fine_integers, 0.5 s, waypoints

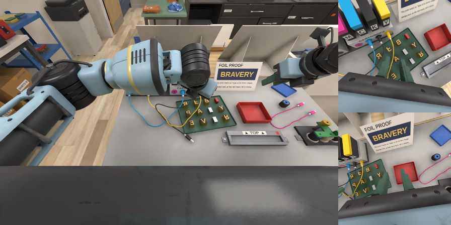R 491 -366 204, 50 0 -86, 0 -100 0, 32. L 487 -121 143, 38 -30 -87, -61 -79 0, 27. Base. Head 0 54. Camera 149 0 492, 58 0 -81, 0 -100 0
49060,-36646,20388,-30291,17,-8155,3210,48670,-12087,14334,27351,-9384,7108,2708,0,0,0,0,9481

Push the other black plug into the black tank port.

49071,-36643,20383,-30307,14,-8143,3210,43015,-11443,14121,22681,-16037,5923,2708,3,-1,0,0,9468
